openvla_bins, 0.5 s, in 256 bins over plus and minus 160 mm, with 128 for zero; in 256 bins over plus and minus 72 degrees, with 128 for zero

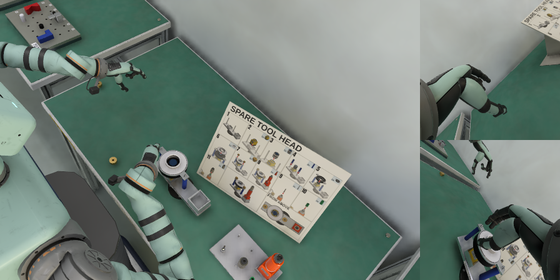R -178 62 1040, -4 24 97, 24 -94 24, 34, tips 13 16 105, 20 62 105, 5 62 105. L -255 -195 1145, 34 43 84, -82 57 5, 42, tips 13 -2 104, 12 -76 105, 5 -37 62. Base. Camera 1080, 10 -55 -83

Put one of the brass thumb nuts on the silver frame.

52 115 175 108 119 117 108 128 128 128 128 128 128 128 128 128 127 124 129 128 129 129 134 128 128 128 128 128 128 128 128 128 128 128 128
